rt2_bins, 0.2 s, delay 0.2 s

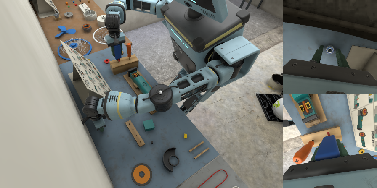R 428 -243 156, 0 6 -100, 100 3 0, 42. L 665 145 18, 0 0 -100, 12 -99 0, 42. Base. Camera 633 588 861, -25 -54 -81, -92 39 3

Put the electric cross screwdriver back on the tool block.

0 128 128 128 128 128 128 123 128 128 128 128 128 128 176 128 128 128
